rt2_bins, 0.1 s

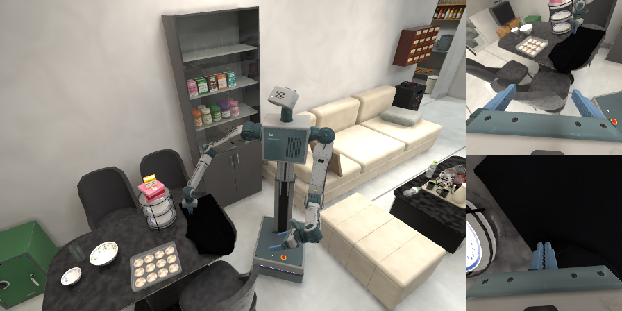R 331 -676 804, 7 -8 -99, -35 93 -10, 3. L 665 27 1100, 1 -83 -56, -94 19 -29, 110. Camera 1448 114 2162, -79 -28 -55, -28 96 -8

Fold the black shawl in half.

0 128 128 128 128 128 128 205 128 128 128 128 128 128 0
